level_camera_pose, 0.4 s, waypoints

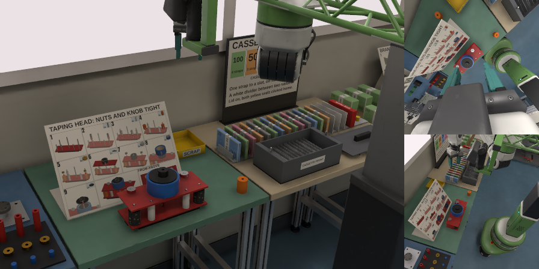R -23 450 1410, 0 100 0, 100 0 -7, 56. Base. Camera 931, 2 46 89, 100 -4 0
R494612603500600500600500493056 B500500500

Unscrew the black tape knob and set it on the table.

R490627593500600500568500427050
